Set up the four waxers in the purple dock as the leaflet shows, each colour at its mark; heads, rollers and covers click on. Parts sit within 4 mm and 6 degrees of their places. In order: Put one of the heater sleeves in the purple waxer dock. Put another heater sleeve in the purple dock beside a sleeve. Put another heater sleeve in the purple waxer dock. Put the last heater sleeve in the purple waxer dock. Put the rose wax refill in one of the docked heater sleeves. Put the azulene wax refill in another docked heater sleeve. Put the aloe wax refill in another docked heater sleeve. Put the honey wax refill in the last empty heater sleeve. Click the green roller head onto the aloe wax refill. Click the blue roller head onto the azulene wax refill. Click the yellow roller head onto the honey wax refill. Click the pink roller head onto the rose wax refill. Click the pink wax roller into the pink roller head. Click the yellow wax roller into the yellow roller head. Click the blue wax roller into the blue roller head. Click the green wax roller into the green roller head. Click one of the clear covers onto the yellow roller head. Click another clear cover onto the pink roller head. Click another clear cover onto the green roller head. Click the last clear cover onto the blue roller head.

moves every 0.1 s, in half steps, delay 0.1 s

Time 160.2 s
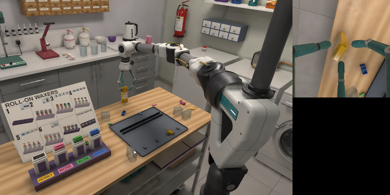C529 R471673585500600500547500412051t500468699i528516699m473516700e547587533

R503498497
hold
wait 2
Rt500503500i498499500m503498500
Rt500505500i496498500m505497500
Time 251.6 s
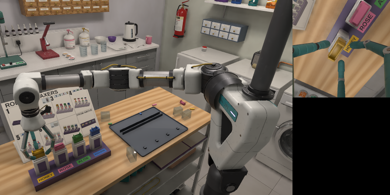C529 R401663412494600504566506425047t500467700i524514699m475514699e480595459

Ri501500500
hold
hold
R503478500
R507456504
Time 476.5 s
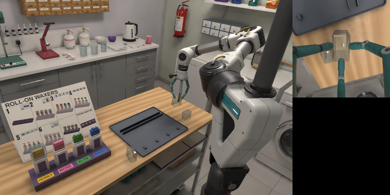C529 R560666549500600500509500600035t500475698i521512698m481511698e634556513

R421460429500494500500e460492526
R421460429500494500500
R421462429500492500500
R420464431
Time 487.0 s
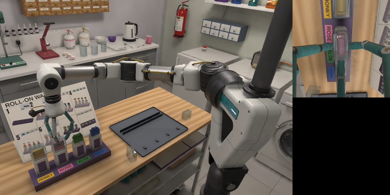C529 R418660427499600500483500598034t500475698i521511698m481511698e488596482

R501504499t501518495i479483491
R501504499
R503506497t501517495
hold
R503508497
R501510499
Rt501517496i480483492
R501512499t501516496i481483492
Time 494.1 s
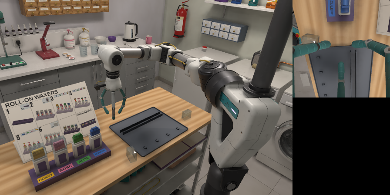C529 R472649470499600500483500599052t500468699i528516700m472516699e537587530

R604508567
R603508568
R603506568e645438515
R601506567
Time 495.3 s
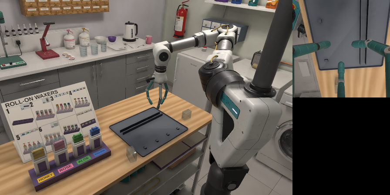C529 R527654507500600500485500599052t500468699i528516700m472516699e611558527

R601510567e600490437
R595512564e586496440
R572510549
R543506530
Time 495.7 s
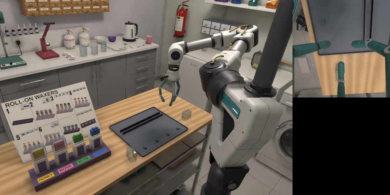C529 R545656520500600500485500599052t500468699i528516700m472516699e631556515

R523504516
R516504512
R518504510
R517504508499500499500e480438493
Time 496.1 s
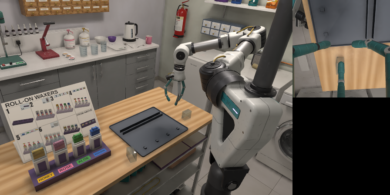C529 R552658525500600500485500599052t500468699i528516700m472516699e636555511

R516504509e440372489
R513502512501502499500e417352487
R508502510e433398491
R505500507e457446497
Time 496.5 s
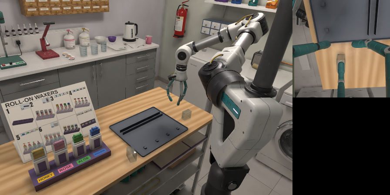C529 R556659527501600499485501599052t500468699i528516700m472516699e629538509

Re477480501
hold
hold
hold
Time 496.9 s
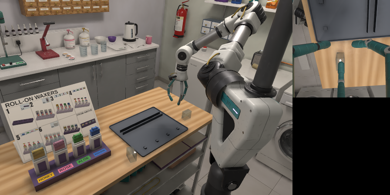C529 R556659528501600500486500599052t500468699i528516700m472516699e623530507

hold
hold
hold
R496498496
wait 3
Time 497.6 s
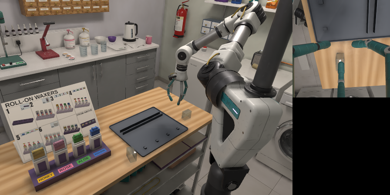C529 R556659528500600500486500599052t500468699i528516700m472516699e623530507

R507502504
R516508512e475480501
R530512524e439446496
R537516533e439448496
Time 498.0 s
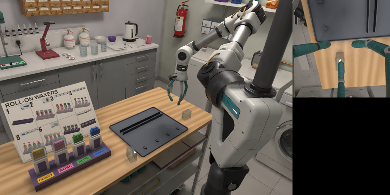C529 R557660529500600500486500599052t500468699i528516700m472516699e622529507

R542516538e469478502
R546518539e503510506
R550520540e519524509
R550522540500498500500e526532510
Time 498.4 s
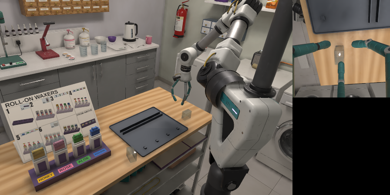C529 R565663536501600500486500599052t500468699i528516700m472516699e615522506

R546526536500498500500e525536514
R543532530
R536540519
R530542511
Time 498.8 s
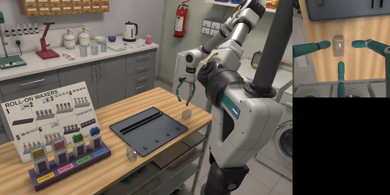C529 R573668543500600499485501599052t500468699i528516700m472516699e620527507

R523540504
R517532502
R511524499
R508516500
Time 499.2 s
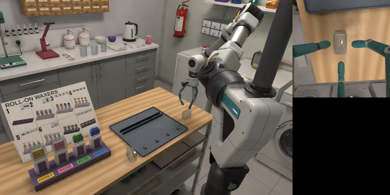C529 R578676545500600499485501599052t500468699i528516700m472516699e622532510

R504508498
R501504499
hold
hold
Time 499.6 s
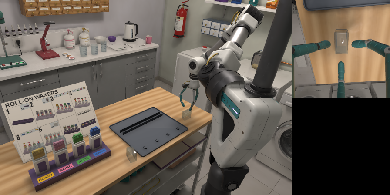C529 R580679545500600500485500599052t500468699i528516700m472516699e622534511

R498498496
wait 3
R499500499
R499504499
R497506497
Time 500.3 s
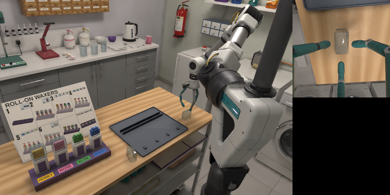C529 R580679545500600500485500599052t500468699i528516700m472516699e622534511

R497508497
R499508499
R500508497
R500506497
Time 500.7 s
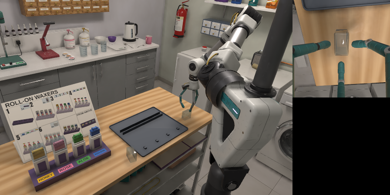C529 R580681545500600500485500599052t500468699i528516700m472516699e621535512

R500508497
R499508499500502500500
R499510499
R500510497
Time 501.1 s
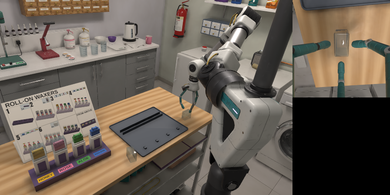C529 R580683545500600500486500599052t500468699i528516700m472516699e621536513

R498510496
R498508496
R499508499
R499510499
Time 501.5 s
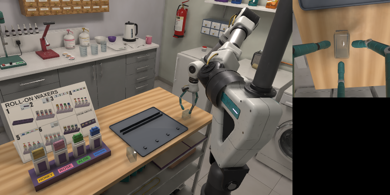C529 R580685545500600499486501599052t500468699i528516700m472516699e620537514

R499510499
R500510497
R500508497
R498508496
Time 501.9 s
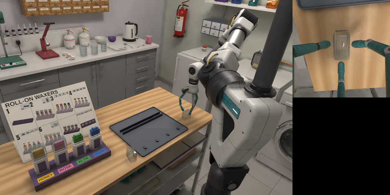C529 R580687545500600499486501599052t500468699i528516700m472516699e620539515

R497506497
hold
R499502499
hold
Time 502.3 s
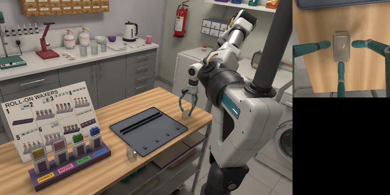C529 R580689545500600499486501599052t500468699i528516700m472516699e619540516

hold
hold
Rt500503501i496498500m503499501
Rt500504501m504498501
Rt500504500m504498500
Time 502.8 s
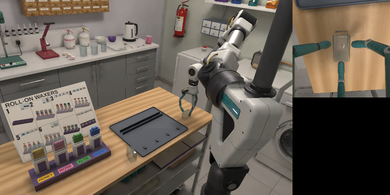C529 R580689545500600499486501599048t500469700i526515700m473516700e619540516

Rt500506498i494496498m506496498
Rt500501500i500499500m501499500
hold
Rt500503499i495497499m504498499
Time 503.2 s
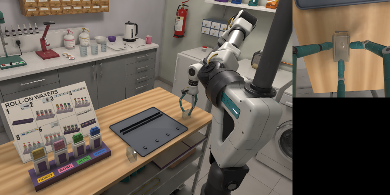C529 R580689545500600499486501599041t500473699i523513699m477513699e619540516

Rt500512497i485491496m515491496
Rt500519494i476486492m523487492
Rt500519494i476486491m523487491
Rm522488492
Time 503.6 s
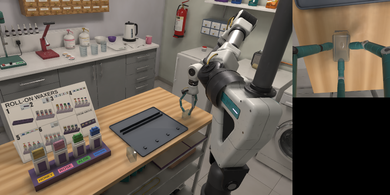C529 R580689545500600499486501599035t500476698i521513699m480512699e619540516

Rt500517495i477485491
Rm522487492
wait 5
R497494497
R497486497
R490472499i477484491m522488492
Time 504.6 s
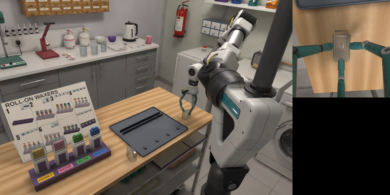C529 R580689545500600499486501599035t500476698i521513699m480512699e619540516

R483458501
R466442499
R449434494
R428440484
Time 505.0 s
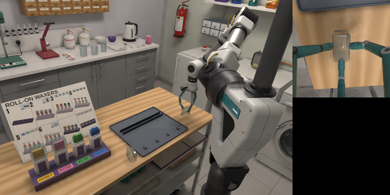C529 R577682546500600500486500599035t500476698i521513699m480512699e619536514

R414454476
R402466468
R399470466
R397472461
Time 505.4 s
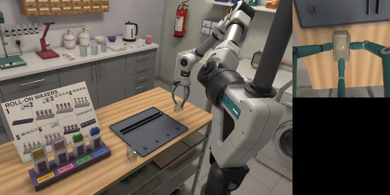C529 R563673543500600500486500599035t500476698i521513699m480512699e611530514

R399472463501498501500
R399472463i477483490
R399470463
R399472463
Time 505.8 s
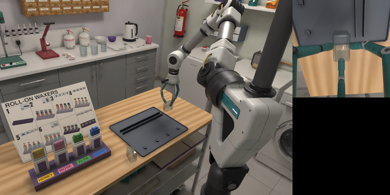C529 R545669536500600500485500599035t500476698i521512699m481512698e600527517

R399474463
R400474458e433506518
R404472454
R411472444
